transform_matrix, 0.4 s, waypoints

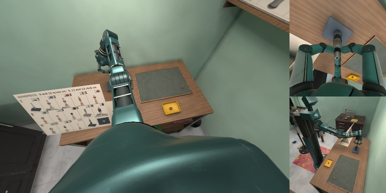R 670 24 979, 0 0 -100, -10 -99 0, 21, tips 0 -19 136, 15 9 137, -17 10 136. Base. Camera 98 -25 1493, 48 -19 -86, -36 -93 0
matrix: 0.995 -0.103 -0.002 0.670 -0.103 -0.995 -0.002 0.024 -0.002 0.002 -1.000 0.979; gripper: 0.021; thumb: 0.000 -0.019 0.136; index: 0.015 0.009 0.137; middle: -0.017 0.010 0.136
base: 0.000 0.000 0.000

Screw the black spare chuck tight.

matrix: 0.999 -0.035 0.001 0.669 -0.035 -0.999 0.002 0.023 0.001 -0.002 -1.000 0.979; gripper: 0.001; thumb: 0.000 -0.013 0.134; index: 0.007 0.004 0.133; middle: -0.010 0.006 0.133
